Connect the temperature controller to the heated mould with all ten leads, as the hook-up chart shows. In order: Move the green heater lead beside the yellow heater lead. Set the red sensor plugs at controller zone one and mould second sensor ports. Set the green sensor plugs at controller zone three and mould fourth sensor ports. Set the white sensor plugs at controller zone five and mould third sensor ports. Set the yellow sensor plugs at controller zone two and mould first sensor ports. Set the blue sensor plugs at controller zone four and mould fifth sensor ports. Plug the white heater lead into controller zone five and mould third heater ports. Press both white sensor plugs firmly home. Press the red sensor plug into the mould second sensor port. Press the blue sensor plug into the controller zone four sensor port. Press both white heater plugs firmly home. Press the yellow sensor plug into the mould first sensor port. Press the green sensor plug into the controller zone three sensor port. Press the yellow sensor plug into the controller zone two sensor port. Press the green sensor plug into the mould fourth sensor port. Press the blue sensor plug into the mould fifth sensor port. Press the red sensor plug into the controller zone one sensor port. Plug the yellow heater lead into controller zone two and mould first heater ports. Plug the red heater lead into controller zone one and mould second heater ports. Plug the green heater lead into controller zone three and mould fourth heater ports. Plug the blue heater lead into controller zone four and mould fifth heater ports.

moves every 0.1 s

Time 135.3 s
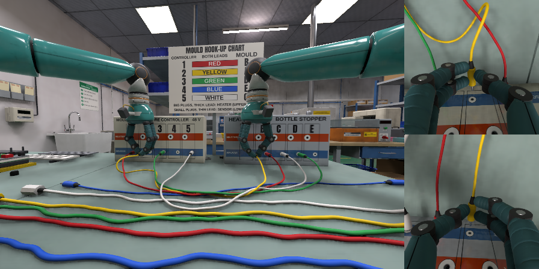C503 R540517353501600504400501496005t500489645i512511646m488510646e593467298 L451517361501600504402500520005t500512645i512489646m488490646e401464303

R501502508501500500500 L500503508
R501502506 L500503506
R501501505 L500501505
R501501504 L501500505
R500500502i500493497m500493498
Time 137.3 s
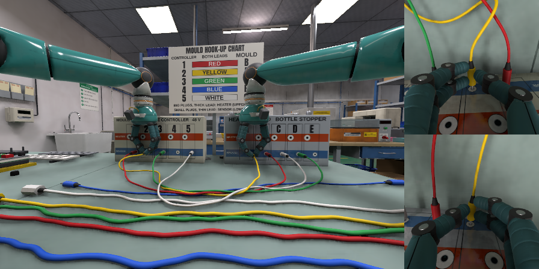C503 R541517359501600505400501497004t500489645i512511646m488510647e589468300 L451517367501600505402500520005t500512645i512489646m488490646e405465305

R500501502 L500501502t500492497
R500501503 L500501503
R501501504m500495498 L501501504i500507497m500506498
R501501505t500503499i500497499 L500501504t500491496i500508496m500507497
R501501505 L500501505t500490496i500509496m500508497
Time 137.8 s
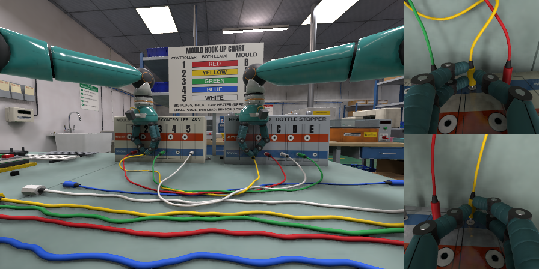C503 R541518360501600505400501497000t500492644i512509645m488509646e589468300 L451518368501600505402500520005t500511645i512489646m488490647e406465305

R501501504 L500501505t500489495i500509496
R501502503t500502499i500499500 L500500505m500508497
R501502503e499497501
R501502503 Le502496501
hold
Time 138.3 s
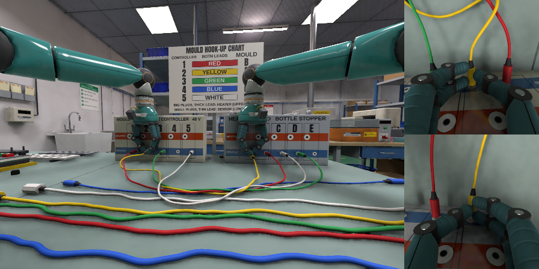C503 R541517361501600505400501497000t500494643i512509645m488508646e588466301 L451517369501600505402500521004t500511645i512489646m488490647e407465306

L500500504
Lt500495498i500507497
Lt500500501i500501500m500502499
R501502501499500500500 Lm500501499
Rt500497501i500502501m500501500 Lt500499500m500501500
Rt500491502i500506501m500506501 Lt500500499i500499500m500499500
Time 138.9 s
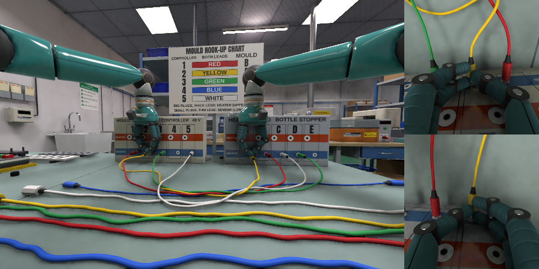C503 R541518361501600505400501497000t500493643i512509645m488508645e588467301 L451517369501600506402500520000t500506643i512491645m488492646e407464306

Rt500487502i500509501m500510501 Lt500502500i500498500m500498500
Rt500488502i500508501m500510501 Lt500504500i500497500m500497500
Rt500494501m500507501 Lt500505500i500495500m500495500
Rt500498500m500503500 Lt500510502i500492501m500491501
Rm500501500 Lt500511502i500491501
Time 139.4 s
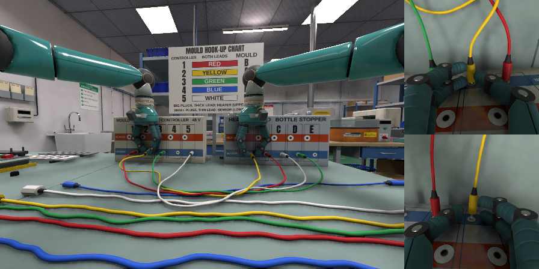C503 R541518361501600506400501497020t500481646i512517647m488518647e588467301 L451518369501600506402499520012t500513644i512484646m488485646e407464306

Lt500508502i500495501
Li500499501m500498500
Lt500501501
hold
Li500501500
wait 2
R499503497503502500500 L501502499500498500500
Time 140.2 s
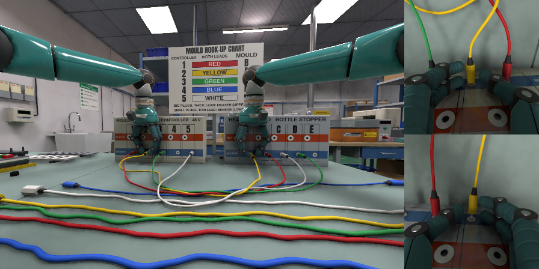C503 R541518361501600506400501497020t500481645i512518647m488518647e588467301 L451518369501600506402499520020t500519646i512482647m488482647e407464306

R498505494506504500500 L501504498500497500500
R498505493506505500500 L501504497500497500500
R498504495505504500500 L500503498500497500500
R498503497504502500500 L500502499
R500502498502501500500 L500501499
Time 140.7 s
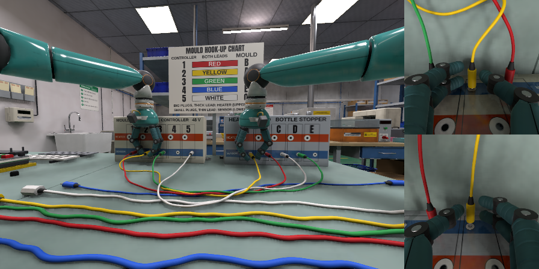C503 R540520359502599516400501504020t500481645i512518647m488518647e593468298 L452519368500600506401499516020t500519646i512482647m488482647e406465305

hold
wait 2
Rt500505500i500495500m500495500 Lt500495500i500505500m500505500
hold
Ri500495500m500495500 Lt500495500i500505500m500505500
Rt500505500i500495500m500495500 Lt500495500i500505500m500505500
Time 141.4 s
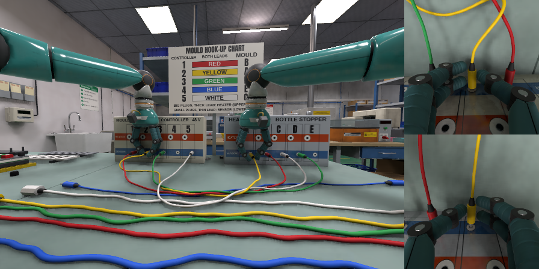C503 R540520359502599516400501504011t500485645i512513647m488514647e594468298 L452519368500600506401499516012t500515646i512486647m488486647e406465305

Rt500505500i500495500m500495500 Lt500499500i500505500m500505500
Rt500499500i500497500m500495500 Li500505500m500505500
Rt500503499i500497499m500498499 Lt500495498i500503499m500503499
Rt500510495i500492496m500493496 Lt500487495i500506497m500506497
Rt500517492i500488495m500489495 Lt500481492i500510495m500511495
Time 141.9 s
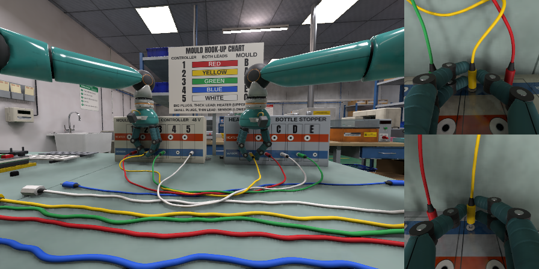C503 R540520359502599516400501504007t500487646i512511647m488511647e594468298 L452519368500600506401499516007t500513646i512489647m488489647e406465305

Rt500518491i500487494m500488494 Lt500482491i500512494m500512494
Rt500517492m500488495 Lt500482492i500513494m500513494
Rt500516493 Lt500483492
R500499501498500500500
R500498502495498500500
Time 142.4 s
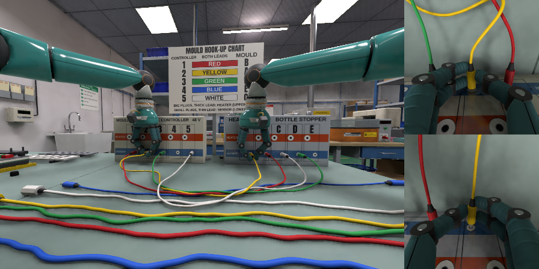C503 R540520359502599515400501504005t500489645i512510646m488510646e593468298 L452519368500600506401499516005t500511645i512489646m488489646e406465305

R500498503493497501500
R501497503493498501500
R500497502494498501500
R500498501496498500500
R500499501498499500500
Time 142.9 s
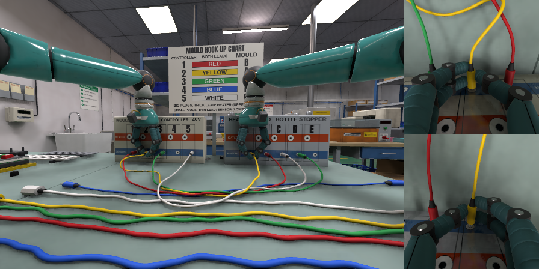C503 R541519359500600503400500500005t500488645i512510646m488510646e589468300 L452519368500600506401499516005t500511645i512489646m488489646e406465305

R500500501499500500500
hold
hold
R500500500503499500500
R501500500505498500500
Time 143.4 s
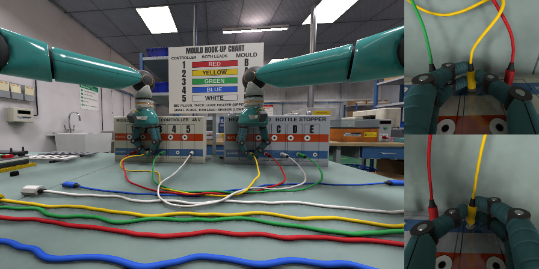C503 R541519359500600504400500499005t500488645i512510646m488510646e589468300 L452519368500600506401499516005t500511645i512489646m488489646e406465305

R501500502504499500500 L501500501
R501500503 L501500502
R501500504
R501500504 L501500503
R501499505
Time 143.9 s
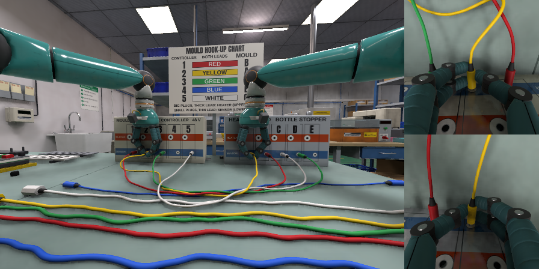C503 R541520360500600507400500498005t500489645i512510646m488510646e590468300 L452519368500600506401499516005t500511645i512489646m488489646e407465306

R500499505 L501500504
hold
R501500504
hold
hold
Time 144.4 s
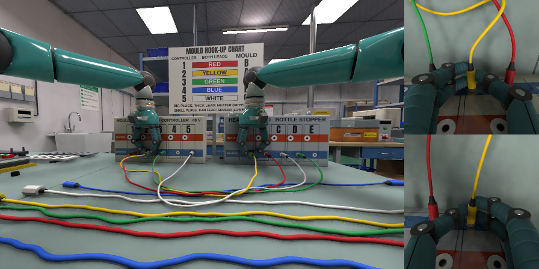C503 R541520360500600507400501498005t500489645i512510646m488510646e589468300 L452519368500600506401499516005t500511645i512489646m488489646e407465306

R500500502t500511495i500491496m500491496 L501500502t500487495i500510496m500510496
R500500500t500508496i500493497m500493497 L501500501t500490496i500508497m500508497
Rt500506498i500495498m500495498 Lt500492497i500506498m500506498
Rt500505498i500496498m500496498 Lt500493497i500505498m500505498
Rt500504499i500497499m500497499 Lt500495498i500504498m500504498
Rt500504499m500497499
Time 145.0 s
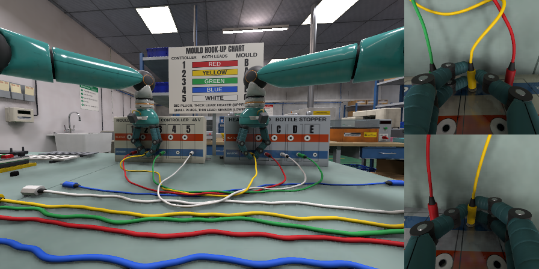C503 R541520360500600507400500498006t500488645i512511646m488511646e590468300 L452519368500600506401499516007t500513646i512489647m488489647e406465305

Rt500503499i500497499m500498499 Lt500496499i500503499m500503499
R500500500t500503499i500498499 L500500501
Rt500502499 L500500500
R500499499 Li500503499m500503499
L500501499t500496498
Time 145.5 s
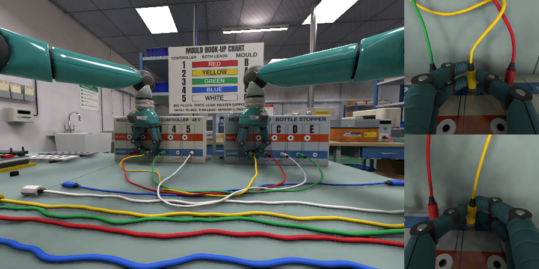C503 R541520360500600507400501498007t500487646i512511647m488511646e590468300 L452519368500600506401499516007t500513646i512488647m488489647e406465305

R500499499
hold
Lt500497499
hold
Ri500499500m500499500 Li500502499m500502499
Rt500501500 Lt500499500i500501500m500501500
Rt500499500i500501500m500501500 Lt500501500i500499500m500499500
Rt500498500i500502500m500502500 Lt500502500i500497500m500498500
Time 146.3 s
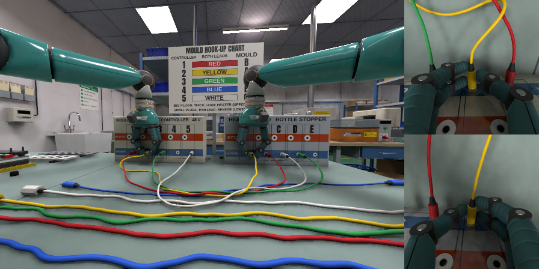C503 R541519360500600507400500498009t500486646i512512647m488512647e590468300 L452520368500600506401499516009t500514646i512488647m488488647e406465305

Rt500496500i500504500m500504500 Lt500503500i500496500m500496500
Rt500496500i500505500m500504500 Lt500504500i500495500m500495500
Rm500504500
Lt500502499
hold
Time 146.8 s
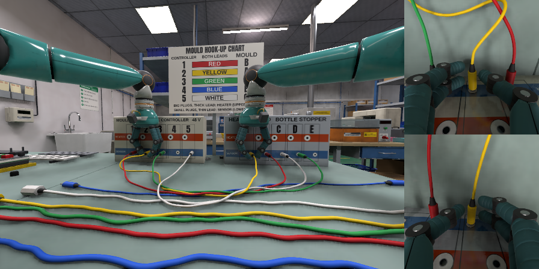C503 R541519360500600507400500498018t500482646i512517647m488517647e590468300 L452520368500600506401499516018t500518646i512483647m488483647e406465305

hold
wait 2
R499496499 L500495499
R498492498 L500491499
R499489497 L499489497
R500490495 L499489495
